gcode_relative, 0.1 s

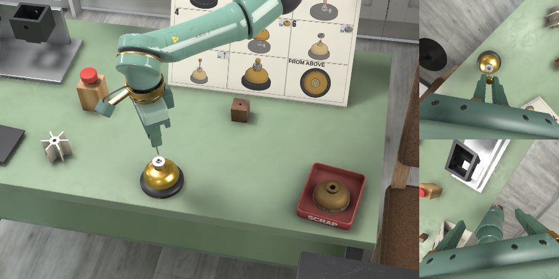R 469 -105 254, 0 0 -100, 0 -100 0, 110. L 544 438 142, 0 0 -100, -18 -98 0, 14. Base. Camera 852 1260 1114, -30 -58 -75, -85 52 -6

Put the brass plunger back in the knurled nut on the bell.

T2 G91 G1 X0.0 Y0.0 Z-2.0 A0.0 B0.0 C0.0 S10.9
